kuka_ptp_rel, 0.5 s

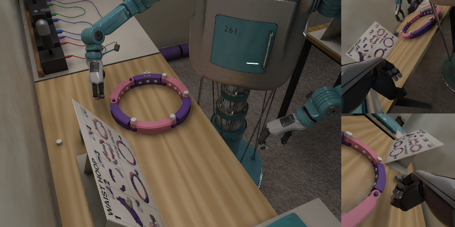R joints -37 43 36 107 77 -56 -42, 284 -489 88, 0 0 -100, 93 36 0, 13, tips 15 32 124, 22 59 125, 3 61 125. L joints 67 64 -96 123 65 -34 -7, 350 174 118, 0 0 -100, -37 93 0, 32, tips 15 -23 124, 22 -70 126, 4 -71 126. Torso joints 355. Base. Camera 1073 71 897, -67 -23 -70, -33 94 0

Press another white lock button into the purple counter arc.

R: PTP_REL {A1 -13.71, A2 -16.25, A3 10.39, A4 11.28, A5 2.47, A6 -1.86, A7 -9.96}
R: GRIP(0.0)
R: SET_thumb({thumb_x 0.0, thumb_y -5.7, thumb_z 1.3})
R: SET_index({index_x -0.2, index_y 3.2, index_z 0.6})
R: SET_middle({middle_x 0.6, middle_y 1.8, middle_z 0.9})
L: PTP_REL {A1 0.25, A2 0.21, A3 0.11, A4 0.33, A5 0.17, A6 -0.22, A7 0.03}
L: GRIP(32.4)
SET_torso({t1 -2.1})
